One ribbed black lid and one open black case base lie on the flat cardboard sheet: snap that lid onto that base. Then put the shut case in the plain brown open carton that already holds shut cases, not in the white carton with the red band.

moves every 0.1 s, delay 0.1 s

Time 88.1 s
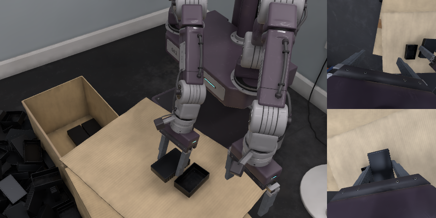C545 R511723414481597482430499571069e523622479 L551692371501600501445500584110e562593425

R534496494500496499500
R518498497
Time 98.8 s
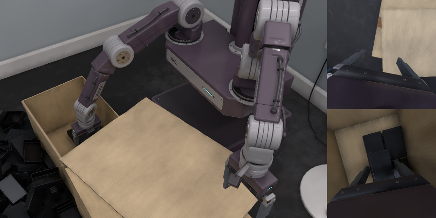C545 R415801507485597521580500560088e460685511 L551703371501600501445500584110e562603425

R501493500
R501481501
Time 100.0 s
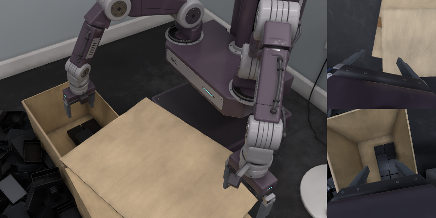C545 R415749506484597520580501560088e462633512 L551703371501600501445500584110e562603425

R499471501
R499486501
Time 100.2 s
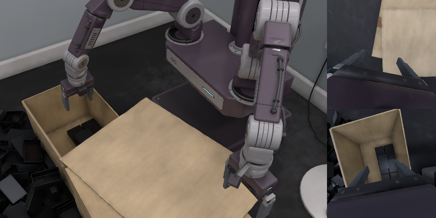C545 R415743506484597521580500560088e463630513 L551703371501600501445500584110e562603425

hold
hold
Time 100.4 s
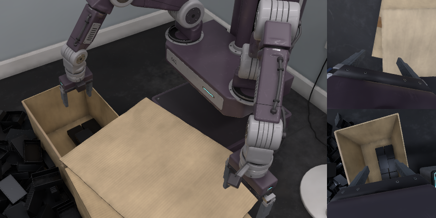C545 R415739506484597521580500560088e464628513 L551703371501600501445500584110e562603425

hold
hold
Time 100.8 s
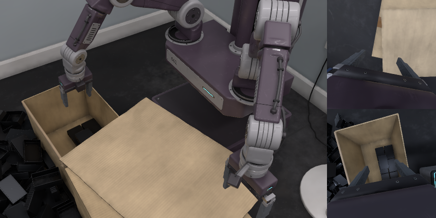C545 R415739506485597521580500560088e464628513 L551703371501600501445500584110e562603425

hold
hold
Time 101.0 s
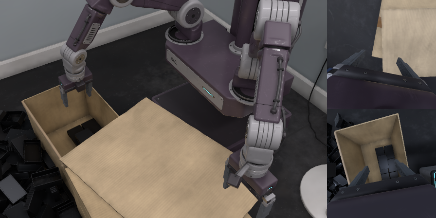C545 R415739506485597521580500560088e464628513 L551703371501600501445500584110e562603425

hold
hold
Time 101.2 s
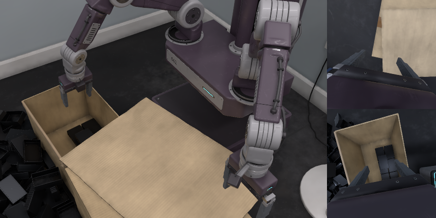C545 R415739506485597521580500560088e464628513 L551703371501600501445500584110e562603425

done
